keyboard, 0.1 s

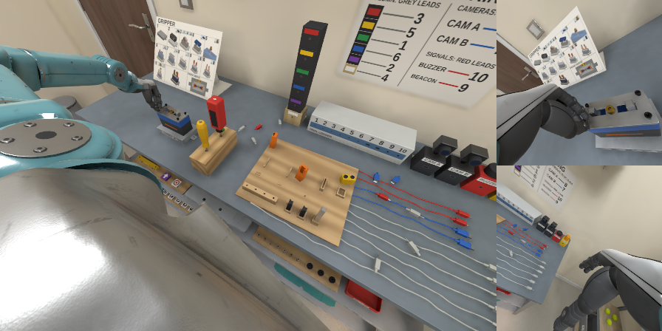R 546 162 -163, 0 100 0, 71 0 71, 96, tips 15 -12 123, 21 106 124, 4 106 125. L -357 447 637, 5 100 3, -3 3 -100, 1, tips 15 -38 124, 24 -54 125, 6 -55 125. Base. Head 45 52. Camera 567, 0 79 61, 100 0 0

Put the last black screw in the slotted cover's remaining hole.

L> f1 x1
